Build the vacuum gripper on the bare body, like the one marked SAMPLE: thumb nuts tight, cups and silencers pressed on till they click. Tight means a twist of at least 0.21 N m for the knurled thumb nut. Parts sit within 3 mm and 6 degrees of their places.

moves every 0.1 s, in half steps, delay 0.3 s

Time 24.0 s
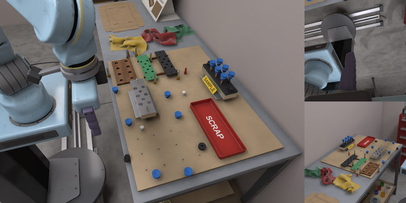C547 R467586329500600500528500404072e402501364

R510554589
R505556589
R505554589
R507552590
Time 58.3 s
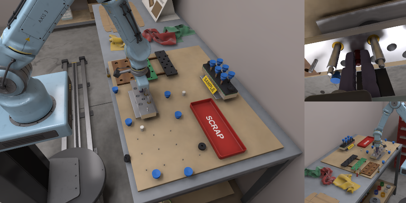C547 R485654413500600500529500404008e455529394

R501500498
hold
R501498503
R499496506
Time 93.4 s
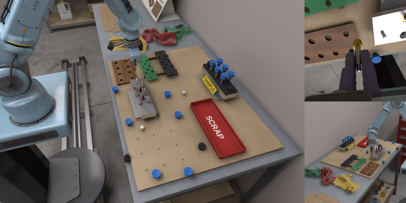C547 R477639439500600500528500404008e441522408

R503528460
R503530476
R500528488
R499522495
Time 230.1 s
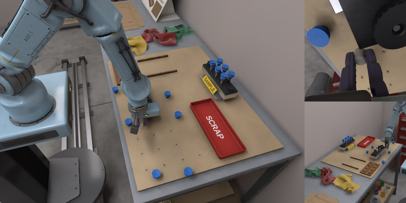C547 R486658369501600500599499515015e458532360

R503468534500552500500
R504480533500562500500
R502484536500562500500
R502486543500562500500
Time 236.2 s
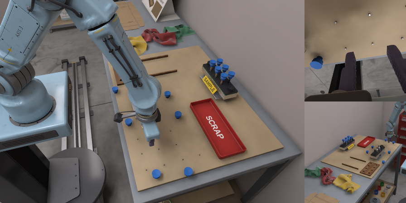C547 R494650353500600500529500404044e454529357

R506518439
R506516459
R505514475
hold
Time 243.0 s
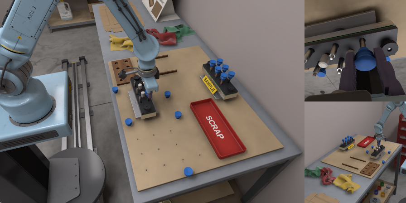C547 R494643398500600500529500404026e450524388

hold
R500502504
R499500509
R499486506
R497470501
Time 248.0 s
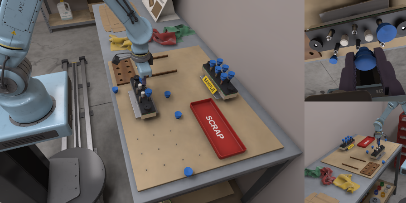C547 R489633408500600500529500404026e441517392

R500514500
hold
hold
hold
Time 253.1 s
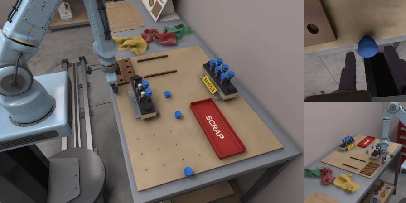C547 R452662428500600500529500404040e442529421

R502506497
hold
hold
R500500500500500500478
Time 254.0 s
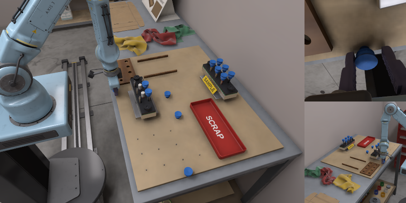C547 R453666427500600500529500404031e446534422

R500498500
R498486499500500500490
R498470499
R507450497
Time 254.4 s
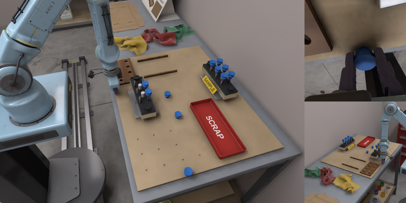C547 R453666427500600500529500404026e446534422

R519438495
R541432490
R560432489
R571434491
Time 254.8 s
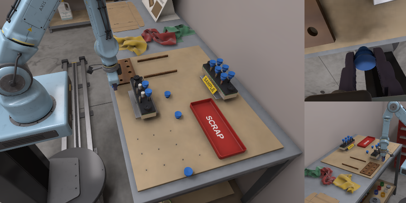C547 R454658427500600500529500404025e442528419

R573436495
R575438496
R577442492
R569462490
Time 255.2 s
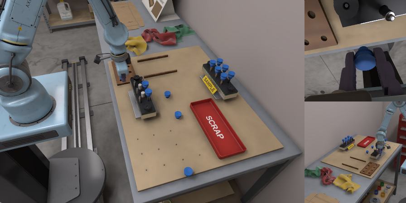C547 R467644425500600500529500404025e437519408

R556484492500502500500
R541508494
R525522494
R512524495
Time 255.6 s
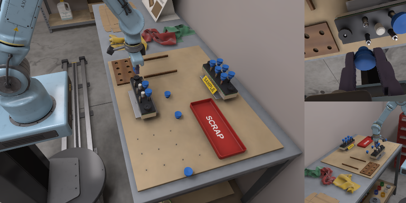C547 R482633423500600500529500404025e437517401

R504520498
R500512500
hold
hold
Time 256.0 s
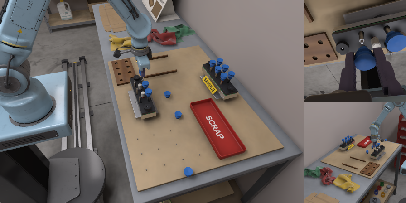C547 R487637422500600500528500404025e442520401

R500500500
hold
R500504500
R499510502
R499512502
R500512500
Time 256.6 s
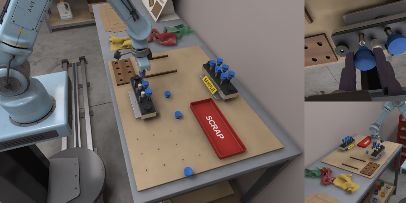C547 R487638422500600500528500404025e443521402

R500512500
R500512500
R500510500
R500510500
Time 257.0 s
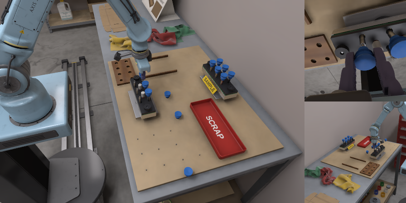C547 R486641422500600500528500404025e444522403

R500512500
R500510500
hold
R499506502
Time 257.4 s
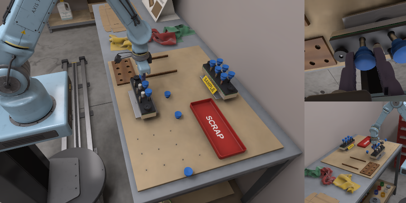C547 R487643422500600500528500404025e446524403

hold
hold
R500500500500500500500
hold
hold
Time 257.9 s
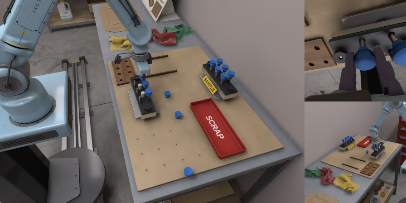C547 R487643422500600500528500404025e446524404

hold
R500500500500500500514
R500500500500500500509
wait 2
R501500503
R499502506
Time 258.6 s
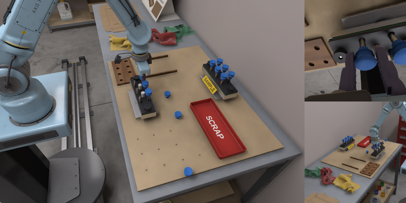C547 R486643422500600500528500404033e446524404

R496498507
R495484504
R500468500
R509452501500502500500
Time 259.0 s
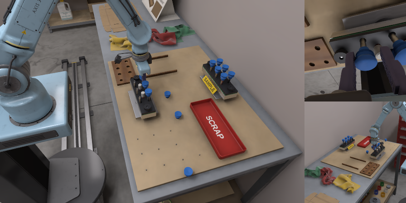C547 R486644423500600500528500404035e446524404

R522450499500508500500
R540478496500518500500
R559514495502528501509
R566548495502534501500
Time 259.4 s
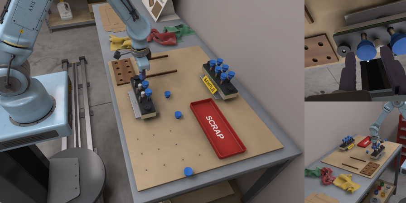C547 R486639423500600500528500404035e442521403

R564566494500536500500
R559576495500534500500
R555574493500532500500
R548562494500528500500
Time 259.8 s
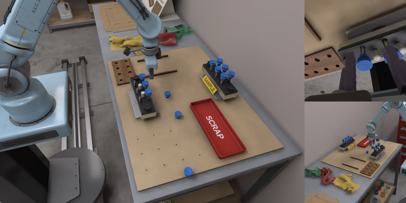C547 R498639422500600500509500400044e448526404

R539548493499524497500
R525536496499516497500
R517524499500508500500
R507512500
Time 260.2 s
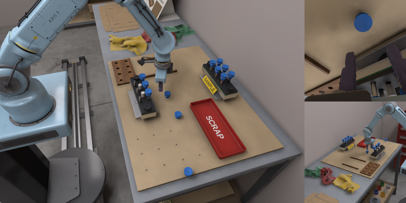C547 R510654421499600500485500401044e460539407

hold
hold
hold
R507512497500500500496
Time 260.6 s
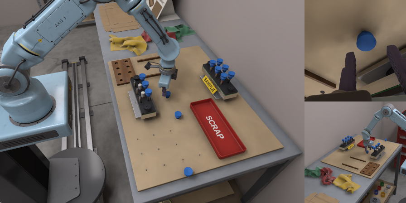C547 R514659421500600500477500403044e464545409

R512522495
R512528495
R509524496
R505518496
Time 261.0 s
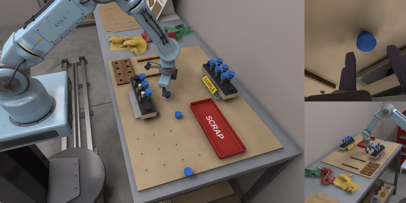C547 R514660421500600500477500403044e464546409

R503512495
R499506497
hold
hold
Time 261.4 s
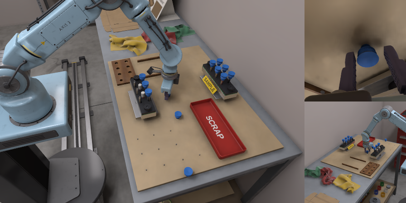C547 R516665420500600500477500403040e467550408

R500500500500500500478
hold
hold
hold
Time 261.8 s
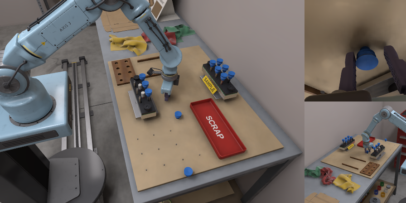C547 R516666419500600500477500403040e467551408

hold
hold
R500496500
R500482500
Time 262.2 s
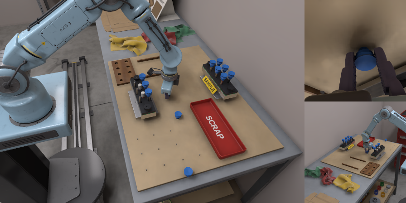C547 R516666419500600500477500403026e467551408

R499462502
R497442501
R493424500
R477410500
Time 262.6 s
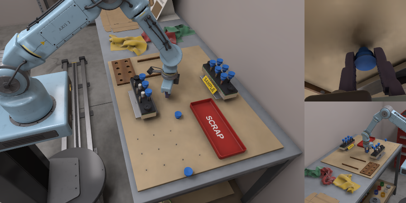C547 R516664419500600500477500403026e467549408

R459408499500498500500
R450422498500484500500
R444448500500470500500
R431458503499462502500
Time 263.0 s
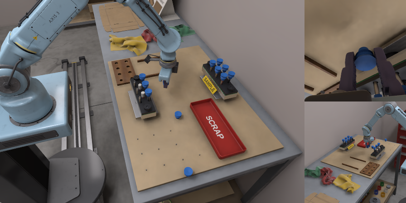C547 R514649419500600500477500403026e459538407

R416458504499462502500
R417464502500464500500
R426468500500464500500
R451480501500470500500
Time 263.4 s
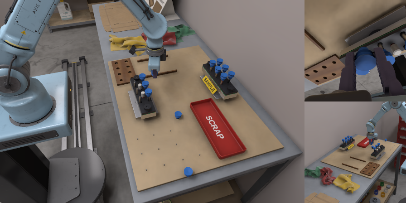C547 R499634419500600500499500400026e447525403

R471492501499476502500
R474498501499486502500
R469502500500494500500
R471514501
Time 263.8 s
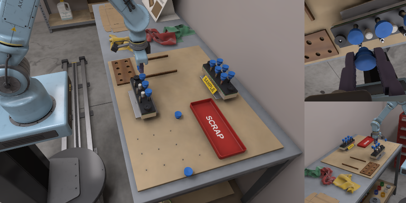C547 R485629420501600500524500403026e436516399

R478524501
R486532501
R490532501
R496528500
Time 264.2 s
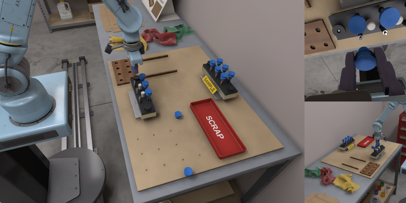C547 R479631420500600500528500404026e434514399

R498524499
R500514500
hold
hold
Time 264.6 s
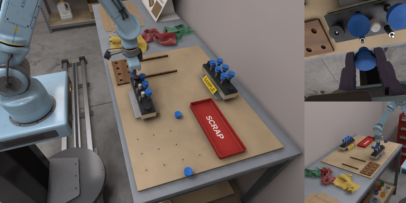C547 R478637420500600500528500404026e437517401

hold
R500502500
R502506501
R504510500
R504512500
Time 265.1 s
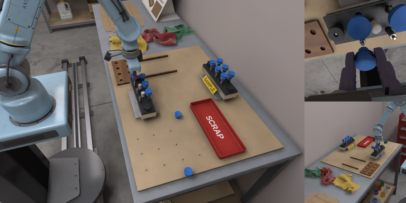C547 R478638420500600500528500404026e438518402

R500510500
R500510500
R500512500
R502512501
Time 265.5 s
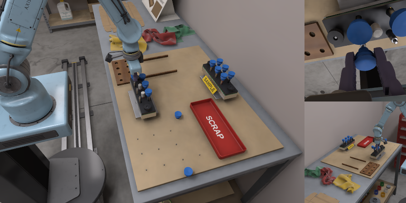C547 R478640420500600500528500404026e440519402

R500510500
R500510500
R500508500
hold
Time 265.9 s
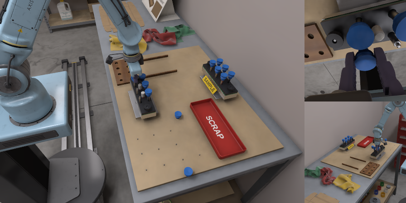C547 R478643420500600500528500404026e441520403

hold
R500500500500500500500
hold
hold
